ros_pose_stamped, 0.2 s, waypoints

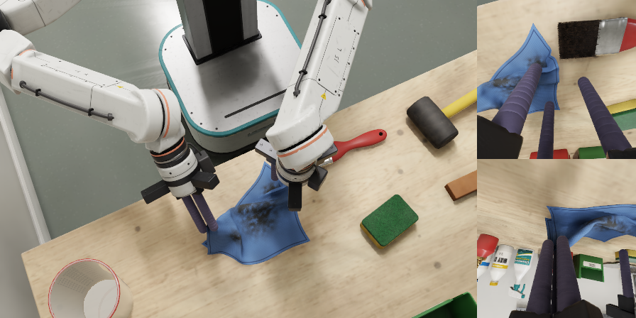R 708 -332 977, 65 5 -76, -70 45 -56, 9. L 703 -152 952, 0 0 -100, -4 100 0, 64. Camera 981 -335 1958, -35 10 -93, 42 91 -5
right_pose: {position: {x: 0.7079, y: -0.3317, z: 0.9773}, orientation: {x: -0.501, y: 0.793, z: -0.161, w: 0.305}}
right_gripper: {position: 0.0086}
left_pose: {position: {x: 0.7032, y: -0.1525, z: 0.9520}, orientation: {x: 0.018, y: -1.000, z: 0.002, w: 0.001}}
left_gripper: {position: 0.0639}

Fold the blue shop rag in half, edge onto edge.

right_pose: {position: {x: 0.7072, y: -0.3296, z: 0.9765}, orientation: {x: -0.501, y: 0.794, z: -0.161, w: 0.305}}
right_gripper: {position: 0.0040}
left_pose: {position: {x: 0.7066, y: -0.1503, z: 0.9415}, orientation: {x: -0.011, y: -1.000, z: 0.001, w: 0.001}}
left_gripper: {position: 0.0799}
